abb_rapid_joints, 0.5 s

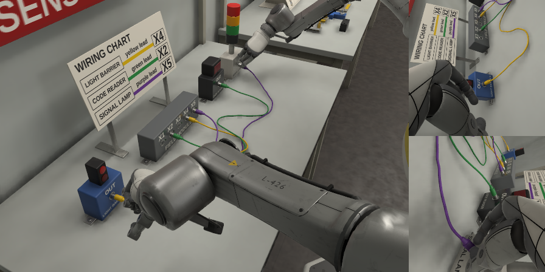R joints 84 81 -124 82 11 33 25, 687 -467 52, 55 -6 -83, 11 99 0, 0, tips 18 41 122, 20 62 123, 7 48 68, -11 47 60. L joints 106 101 -112 115 110 -29 -52, 617 464 192, 45 21 -87, -42 91 0, 12, tips 16 -31 122, 18 -71 124, 7 -47 80, -11 -44 71. Torso joints 680. Camera 336 808 731, 29 -72 -62, -93 -38 0
T_ROB_R: MoveAbsJ [83.9,81.4,-124.1,81.9,11.5,33.1,25.3], vmax, fine, tool0;
T_ROB_R: g_MoveTo 0.0;
T_ROB_R: Set_thumb [18.1,40.9,122.1];
T_ROB_R: Set_index [19.9,61.8,122.7];
T_ROB_R: Set_middle [6.9,48.3,67.8];
T_ROB_R: Set_ring [-10.6,47.0,60.2];
T_ROB_L: MoveAbsJ [105.6,100.9,-111.9,114.6,110.0,-29.1,-51.6], vmax, fine, tool0;
T_ROB_L: g_MoveTo 12.1;
T_ROB_L: Set_thumb [16.4,-30.6,122.1];
T_ROB_L: Set_index [18.1,-70.8,123.6];
T_ROB_L: Set_middle [6.6,-47.1,79.8];
T_ROB_L: Set_ring [-10.9,-43.6,71.2];
Set_torso [680.5];

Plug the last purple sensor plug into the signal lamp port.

T_ROB_R: MoveAbsJ [83.9,80.7,-124.0,80.9,11.5,33.5,25.5], vmax, fine, tool0;
T_ROB_R: Set_thumb [19.6,54.2,118.0];
T_ROB_R: Set_index [20.5,51.8,118.7];
T_ROB_R: Set_middle [6.9,47.8,73.9];
T_ROB_R: Set_ring [-10.6,45.0,65.7];
T_ROB_L: MoveAbsJ [105.6,101.0,-111.9,114.7,109.9,-29.1,-51.6], vmax, fine, tool0;
T_ROB_L: g_MoveTo 11.8;
T_ROB_L: Set_thumb [16.8,-30.7,122.1];
T_ROB_L: Set_index [17.9,-70.9,123.5];
T_ROB_L: Set_middle [6.5,-46.5,79.9];
T_ROB_L: Set_ring [-10.9,-43.7,71.4];
